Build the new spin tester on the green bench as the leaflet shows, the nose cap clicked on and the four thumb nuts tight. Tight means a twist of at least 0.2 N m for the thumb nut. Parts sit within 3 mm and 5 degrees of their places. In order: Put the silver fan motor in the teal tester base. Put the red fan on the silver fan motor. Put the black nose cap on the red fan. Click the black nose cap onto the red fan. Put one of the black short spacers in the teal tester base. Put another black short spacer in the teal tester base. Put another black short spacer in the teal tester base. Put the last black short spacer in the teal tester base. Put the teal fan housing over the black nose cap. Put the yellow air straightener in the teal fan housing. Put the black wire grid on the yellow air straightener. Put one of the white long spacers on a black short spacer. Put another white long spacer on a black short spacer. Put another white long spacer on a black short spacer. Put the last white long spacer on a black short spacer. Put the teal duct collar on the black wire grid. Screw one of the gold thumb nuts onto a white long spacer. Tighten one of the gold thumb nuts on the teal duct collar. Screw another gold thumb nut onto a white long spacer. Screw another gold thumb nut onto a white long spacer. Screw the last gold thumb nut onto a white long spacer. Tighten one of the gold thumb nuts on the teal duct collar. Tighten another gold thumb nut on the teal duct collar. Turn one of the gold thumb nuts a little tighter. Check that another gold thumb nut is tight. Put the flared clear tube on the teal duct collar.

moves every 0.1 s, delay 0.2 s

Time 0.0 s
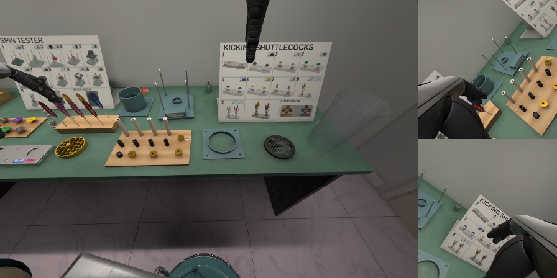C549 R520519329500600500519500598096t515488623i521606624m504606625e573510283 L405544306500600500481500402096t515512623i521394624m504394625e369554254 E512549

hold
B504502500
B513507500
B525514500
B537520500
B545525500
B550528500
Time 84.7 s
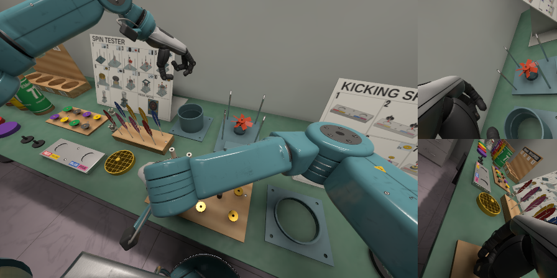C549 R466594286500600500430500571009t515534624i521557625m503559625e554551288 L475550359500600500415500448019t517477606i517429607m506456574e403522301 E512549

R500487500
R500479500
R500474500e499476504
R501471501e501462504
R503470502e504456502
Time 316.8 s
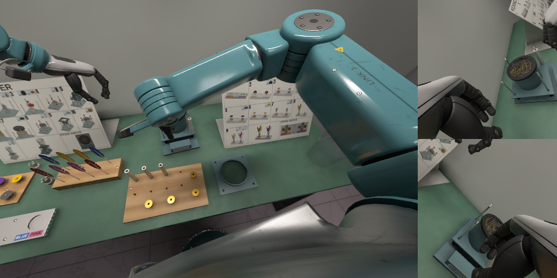C553 R467586322501600502467499594026t515526624i521567626m504567625e542524323 L410567344500600500444500417019t515470625i521436626m504436625e392548261 E481553

R485514470499486500500
R488515475499488500500
R492519484499492500500
R496521492500496501500
R498519497e496509499
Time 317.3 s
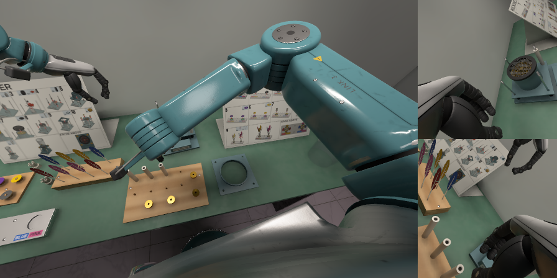C553 R459593305501600500442500582026t515526624i521567626m504567625e535528321 L410567344500600500444500417019t515470625i521436626m504436625e392548261 E481553

R500514499
R500507500
R500503500
hold
hold
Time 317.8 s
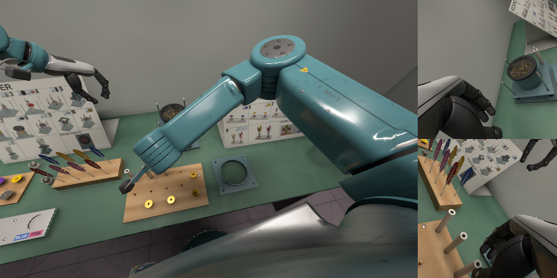C553 R458602303500600500439500580026t515526624i521567626m504567625e533533321 L410567344500600500444500417019t515470625i521436626m504436625e392548261 E481553

hold
R500504502500500499500
R499509503
R499511501
R500509500
R500508500
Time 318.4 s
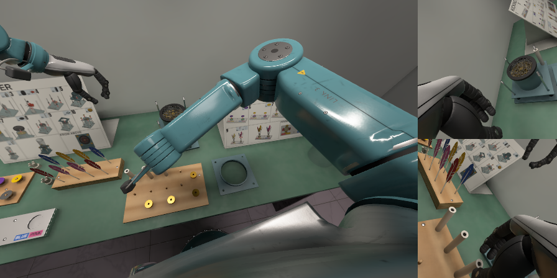C553 R458604304501600500440500580026t515526624i521567626m504567625e532534321 L410567344500600500444500417019t515470625i521436626m504436625e392548261 E481553

R500508500
R500505500
R500502500
hold
hold
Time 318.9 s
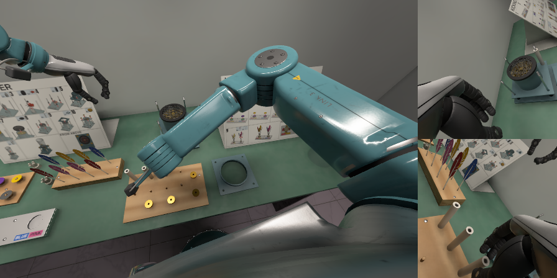C553 R458608304501600500439500580026t515526624i521567626m504567625e532537321 L410567344500600500444500417019t515470625i521436626m504436625e392548261 E481553

hold
Rt501506500i500494500m500495500
hold
Rt500506500i500494500m500495500
Rt500505500i500494500m500495500
Rt500504500i500494500m500495500
Rt500504500i500493500m500495500
Rt500500499i500496500m500495500
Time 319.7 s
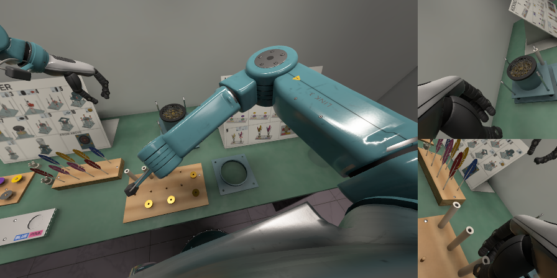C553 R458608304501600500439500580012t515533624i521560626m504561625e532537321 L410567344500600500444500417019t515470625i521436626m504436625e392548261 E481553

Rt500502500i499497499m500499500
Rt501507498i499495498m500499499
Rt501511497i499494498
Ri500494498m501498499
hold
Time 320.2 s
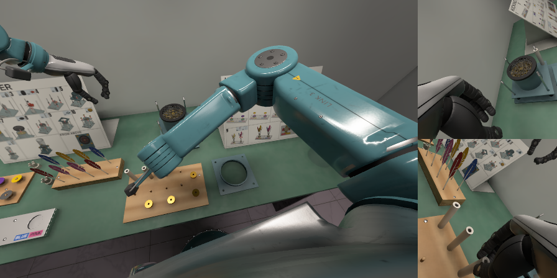C553 R458608304501600500439500580007t515534625i521555626m504557626e532537321 L410567344500600500444500417019t515470625i521436626m504436625e392548261 E481553

hold
R500495500
R500491500
R500488500
R500487500
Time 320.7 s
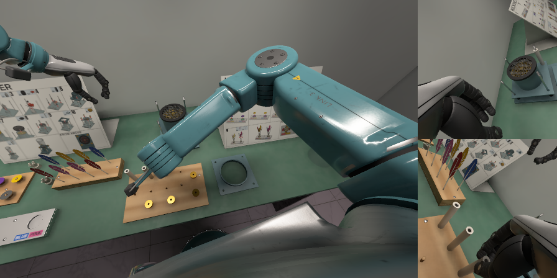C553 R458607304501600500439500580006t515535624i522555626m504558626e532537321 L410567344500600500444500417019t515470625i521436626m504436625e392548261 E481553

R499483500
R499479500e501484500
R500473500
R500468501
R501466502
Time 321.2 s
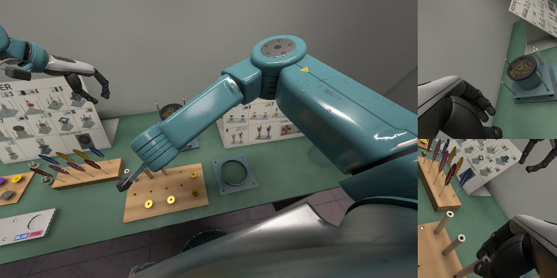C553 R457599304501600500439500580006t515535624i522555626m504558626e533531321 L410567344500600500444500417019t515470625i521436626m504436625e392548261 E481553

R501466504
R503471512e512481500
R506476522
R509480532
R510484539
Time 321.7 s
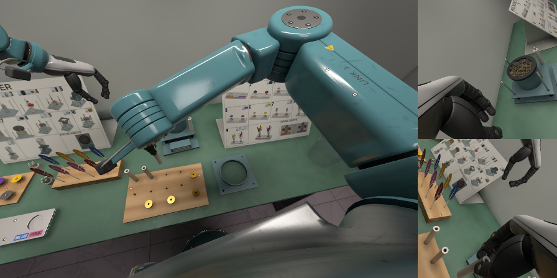C553 R458582306501600500439500580006t515535624i522555626m504558626e537522321 L410568344500600500444500417019t515470625i521436626m504436625e392548261 E481553

R511485542
R511484542
R511484542
R511485543e518497501
R510487542t502508498m500496498 L500500500
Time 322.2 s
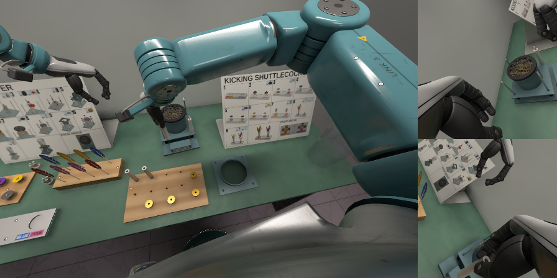C553 R463574326501600500439500580006t515535624i522555626m504558626e549519323 L410568344500600500444500417019t515470625i521436626m504436625e392549261 E481553

R509489540
R507491536
R507495534e504500500
R505497534
R503497534
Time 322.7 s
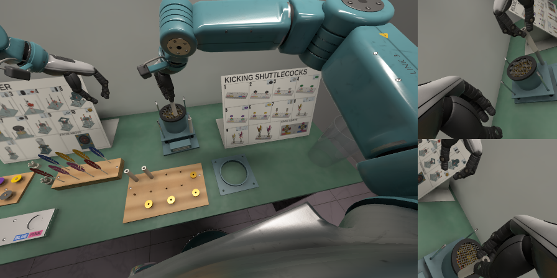C553 R468566347501600500439500580006t516535625i522555626m504557625e556518323 L410567344500600500444500417019t515470625i521436626m504436625e391548261 E481553

R502499533
R503500534
R503501534
R503501532501500501500
R503501527
